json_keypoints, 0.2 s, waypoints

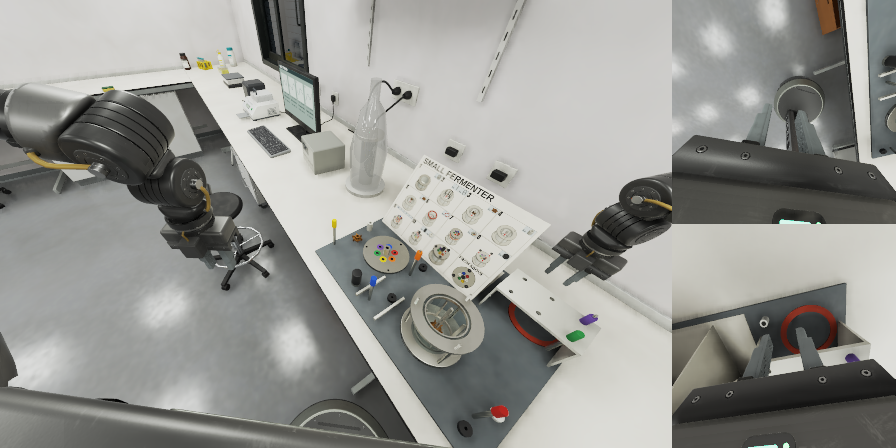R 520 -568 144, 1 -2 -100, -78 -62 0, 34. L 379 283 280, 0 0 -100, 6 -100 0, 34. Base. Camera 130 8 683, 69 7 -72, 10 -99 0
{"right": {"points": [518.3, -566.2, 264.2, 541.1, -551.3, 144.2, 498.5, -585.1, 144.2]}, "left": {"points": [379.3, 282.5, 400.4, 380.2, 255.8, 280.4, 377.1, 309.3, 280.5]}, "base": [0.0, 0.0, 0.000]}

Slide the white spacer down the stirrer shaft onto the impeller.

{"right": {"points": [549.1, -561.8, 250.8, 570.3, -541.8, 131.2, 519.9, -562.2, 131.2]}, "left": {"points": [379.5, 282.4, 401.1, 380.5, 255.7, 281.1, 377.4, 309.1, 281.1]}}
